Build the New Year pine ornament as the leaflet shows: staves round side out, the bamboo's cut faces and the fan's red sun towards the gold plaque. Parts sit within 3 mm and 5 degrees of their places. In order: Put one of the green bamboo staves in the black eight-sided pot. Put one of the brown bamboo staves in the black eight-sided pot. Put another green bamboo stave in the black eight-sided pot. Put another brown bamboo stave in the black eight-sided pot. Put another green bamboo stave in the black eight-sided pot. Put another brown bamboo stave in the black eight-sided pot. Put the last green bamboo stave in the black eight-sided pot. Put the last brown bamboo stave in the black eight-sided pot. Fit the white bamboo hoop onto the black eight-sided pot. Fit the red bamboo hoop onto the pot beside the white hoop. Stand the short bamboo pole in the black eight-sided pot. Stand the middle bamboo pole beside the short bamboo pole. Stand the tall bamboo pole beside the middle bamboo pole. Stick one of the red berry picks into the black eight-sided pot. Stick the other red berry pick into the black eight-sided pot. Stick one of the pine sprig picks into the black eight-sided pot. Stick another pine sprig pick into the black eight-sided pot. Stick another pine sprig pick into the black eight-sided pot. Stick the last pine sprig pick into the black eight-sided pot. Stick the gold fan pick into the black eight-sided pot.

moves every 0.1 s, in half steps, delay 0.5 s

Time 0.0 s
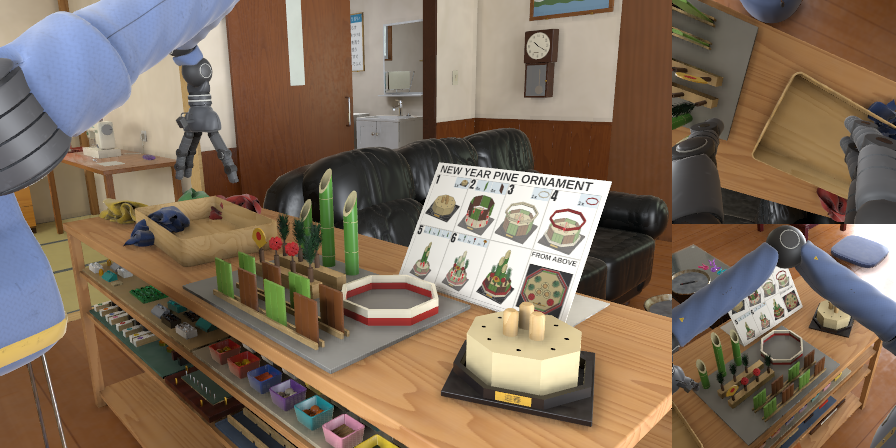C514 R410555617500600500415500552152t500408677i515590678m485590678e459441521

R498498498
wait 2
R496498500e499502506
Re499500508
hold
Re501502508
R498500498e503498508
Re503496510
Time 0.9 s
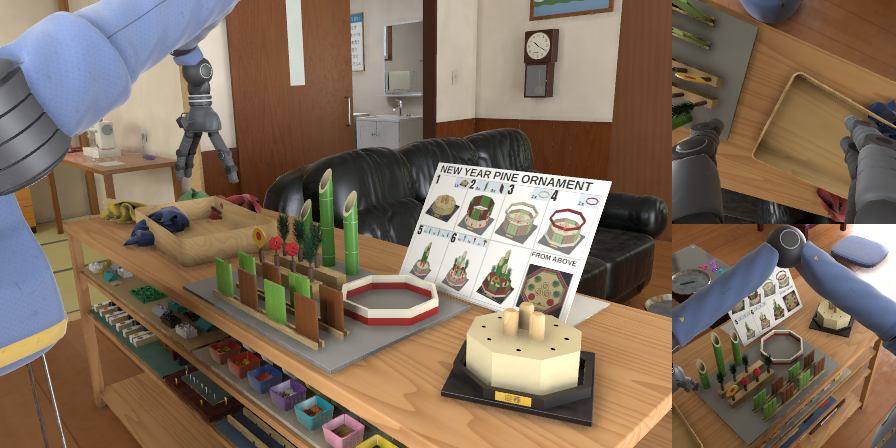C514 R410555616500600500415500553152t500408677i515590678m485590678e459441521

Re503496510
Re503496510
Re503494512
Re503492512
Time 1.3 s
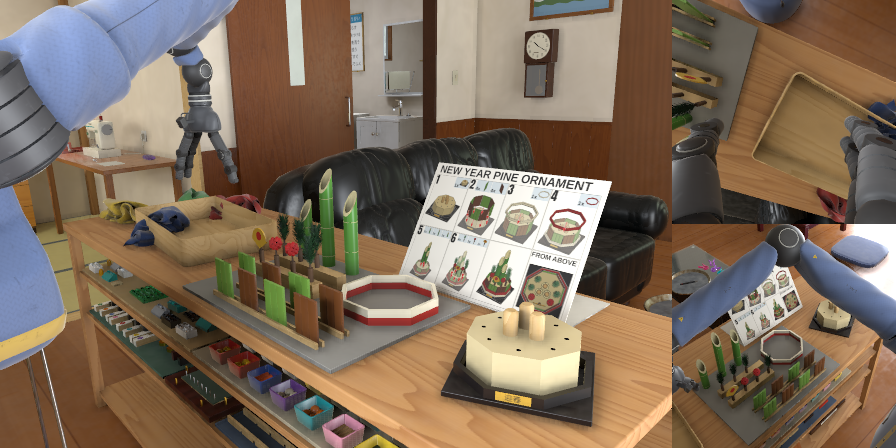C514 R410555617500600500415500553152t500408677i515590678m485590678e460439522

Re503492512
Re503492512
Re503490512
Re503490514
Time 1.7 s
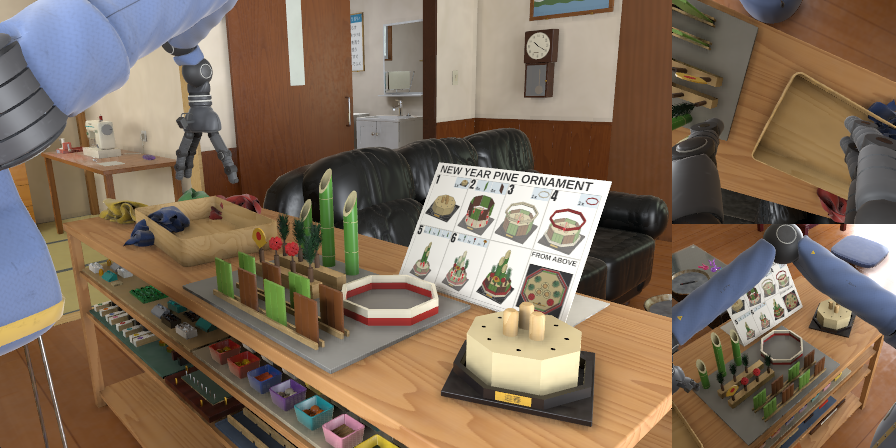C514 R410555617500600499415500553152t500408677i515590678m485590678e460437524

Re503490514
Re503490514
Re503488514
Re501488514
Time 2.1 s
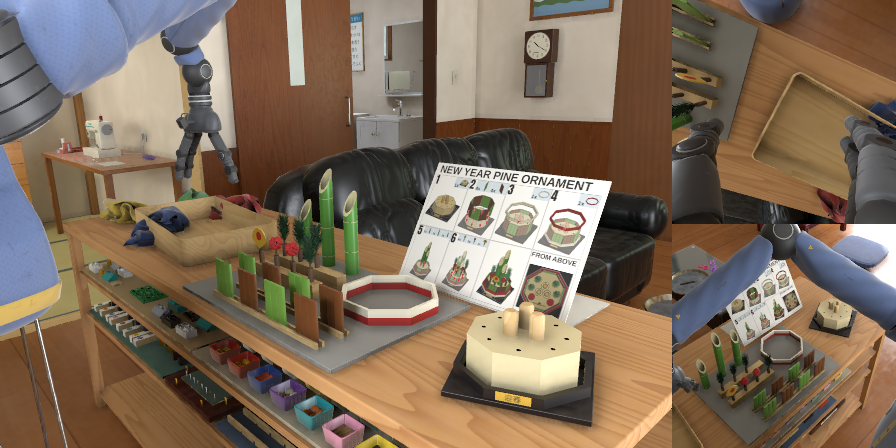C514 R410555617500600499415500552152t500408677i515590678m485590678e461434525

R496500498e501490514
Re501490512
Re501490512
Re501492512
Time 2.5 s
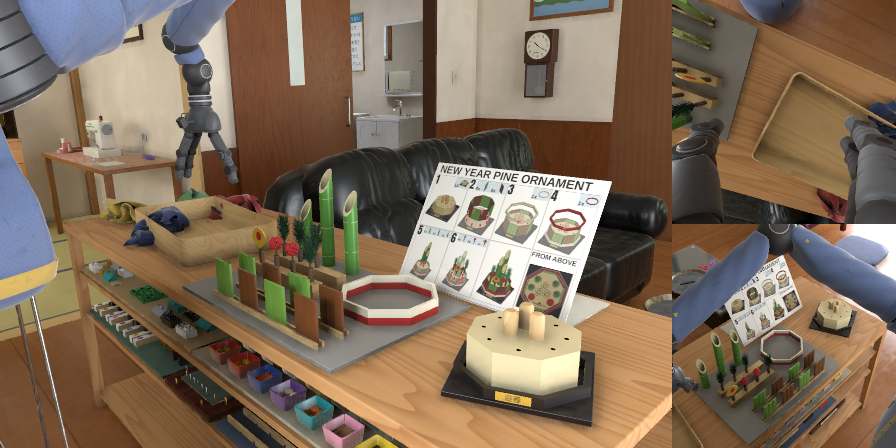C514 R410555617500600499415500552152t500408677i515590678m485590678e462432527

Re501492512
Re501492512
Re501490512
Re499488512
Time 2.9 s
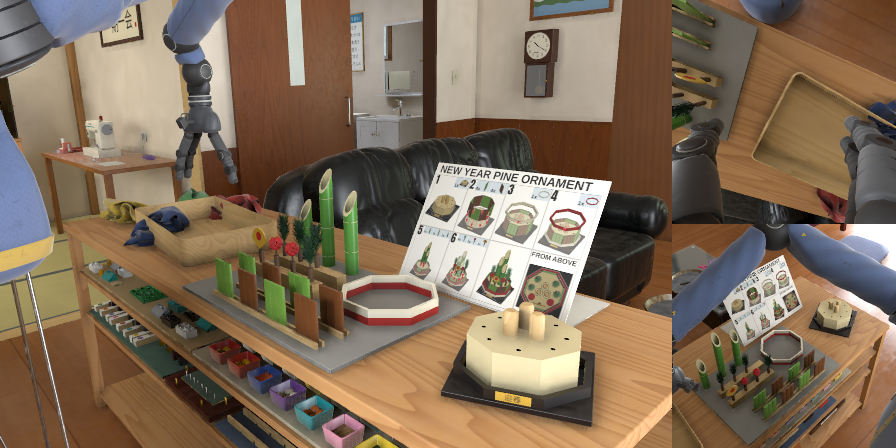C514 R410555617500600499415500553152t500408677i515590678m485590678e462428529

Re499488512
Re499490512
Re499490512
Re497490512
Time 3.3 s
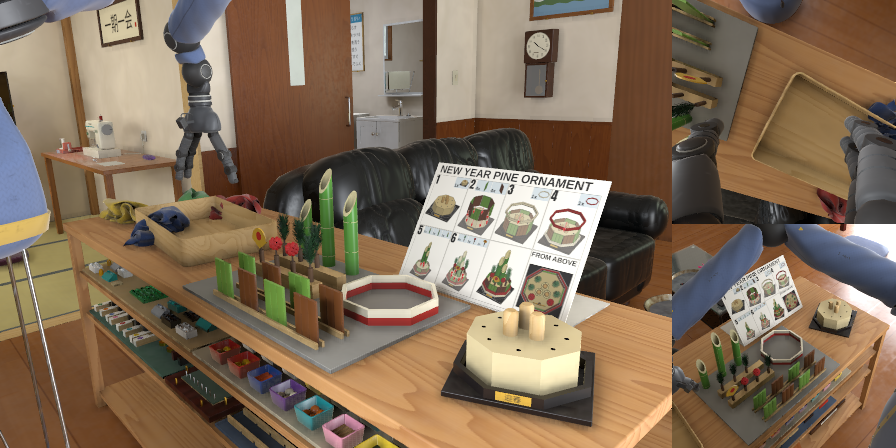C514 R410555617500600499415500552152t500408677i515590678m485590678e463425531

Re497490510
Re497492510
Re497492510
R496496498e497490510
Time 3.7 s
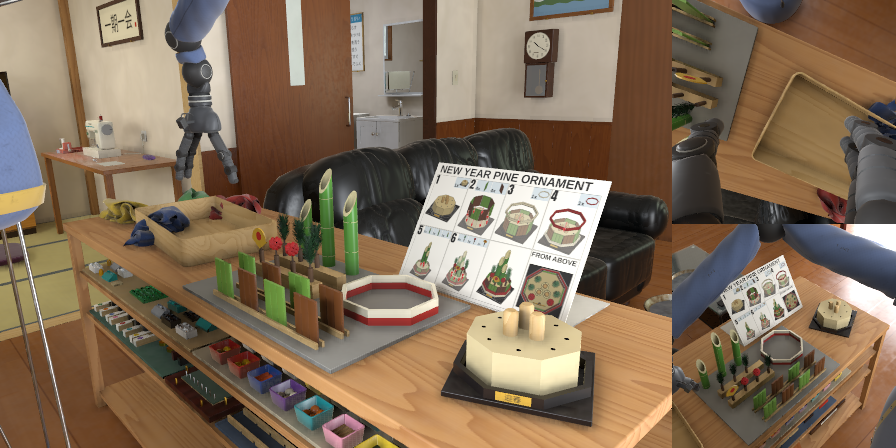C514 R410555617500600499415500553152t500408677i515590678m485590678e463420534

Re495490510
Re495492510
Re495492510
Re495492508
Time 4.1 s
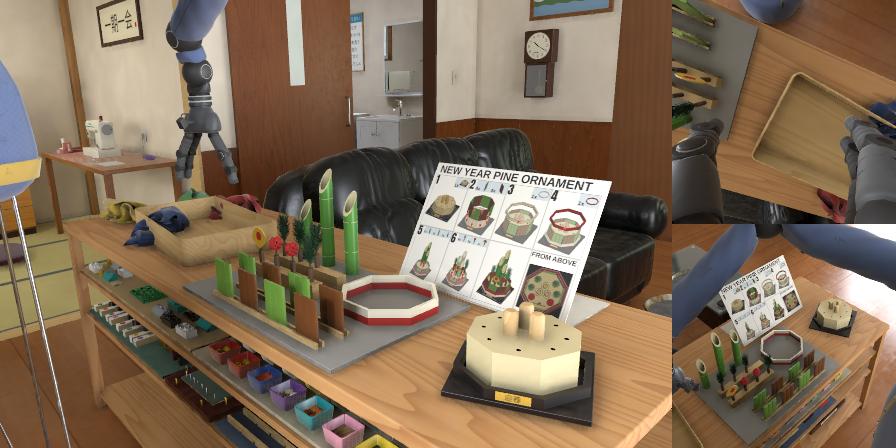C514 R410555617500600499415500552152t500408677i515590678m485590678e462417535

Re497494506
Re495496506
Re495496506
R498496498e495498506
